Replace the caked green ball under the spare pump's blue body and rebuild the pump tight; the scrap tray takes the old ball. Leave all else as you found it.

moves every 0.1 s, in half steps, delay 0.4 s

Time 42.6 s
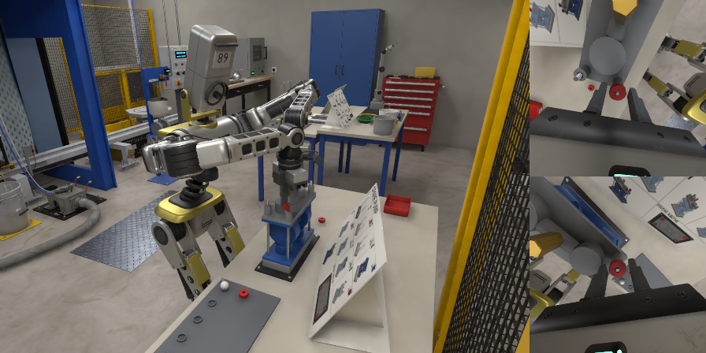C523 R516621467500600500540500408037e452570436 L524621519500600500409500541037e544556588

R500498500500618500500e497478508 L499500502500614500500
R500500500500618500500 L500500500500612500500
R503498499500618500500 L500500500500612500500e505516496
R500498500500618500500 L500500500500614500500
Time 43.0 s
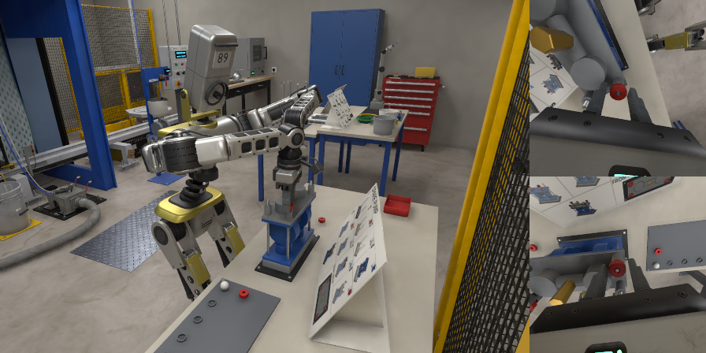C523 R517621467500600500446500416037e451567437 L524621519500600500480500598037e547562588

R500500500500612500500 L500498500501610498500
R499500502500590500500 L500500500501588498500
R500500500500564500500 L500500500500560500500
R500500500500534500500 L500500500500532500500e500500500
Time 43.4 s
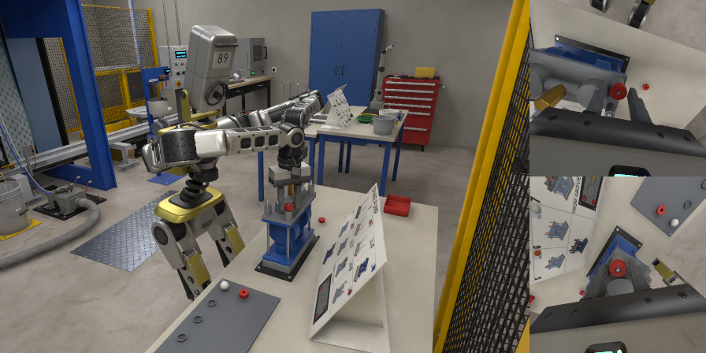C523 R517621467500600500401500488037e450563438 L524621519500600500560501580037e548567587

L500500500
hold
hold
R500500500500478500463 L500500500500478500463
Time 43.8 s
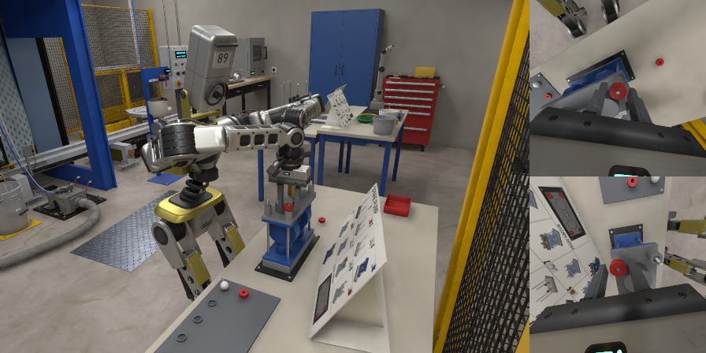C523 R517621467500600500410500543037e450561439 L524621519500600500593500538037e549569587

R500500500500452500500 L500500500500454500500
R500500500500422500500 L500500500499424502500
R501500498500398500500 L500500500499400502500e494480506
R501500498500386500500 L502500501500390500500
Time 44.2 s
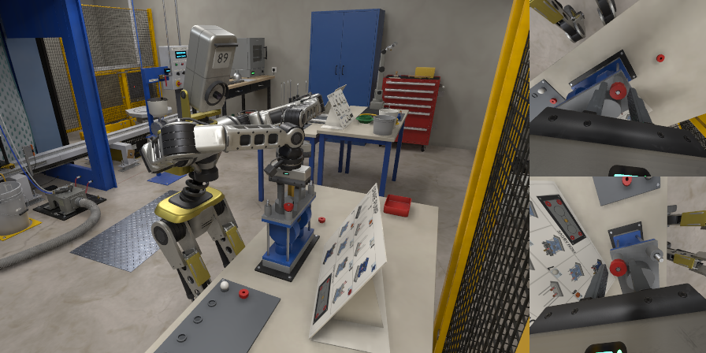C523 R517621467500600500412500547037e450561439 L524621519500600500594500533037e549569587

R501502498500384500500e501512496 L502500501500388500500
R501500498500384500500 L500500500500386500500
R501500498500384500500 L501500498500386500500e492478502
R501500498500384500500 L501500498500386500500
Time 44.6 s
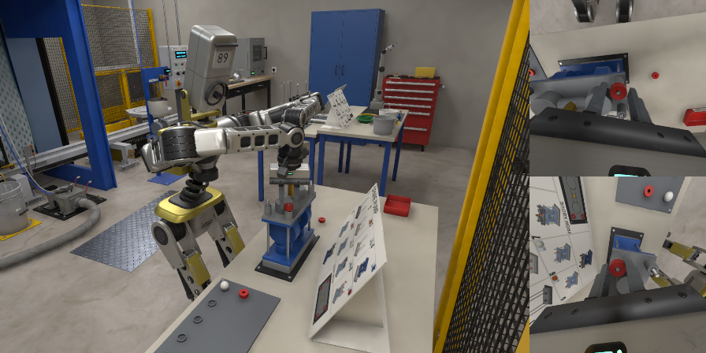C523 R516621467499600500400499495028e451563438 L524621519500600500565500576037e548566587

R500500500500384500500 L501500498500386500500
R500500500500384500500 L501500498500386500500e490476501
R500500500500384500500 L501502498500386500500
R501500498500384500500 L501502498500388500500e487474498
